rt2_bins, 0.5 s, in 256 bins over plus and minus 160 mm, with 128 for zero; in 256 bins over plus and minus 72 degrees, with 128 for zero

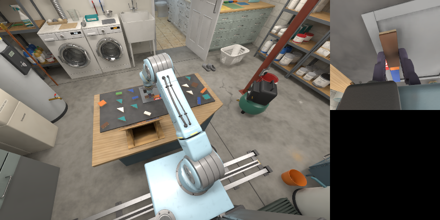R 670 62 57, 0 0 -100, 100 0 0, 24. Base. Camera 10 161 744, 57 -20 -80, -32 -95 0

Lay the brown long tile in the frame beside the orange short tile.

0 127 134 126 128 128 128 191 128 128 128
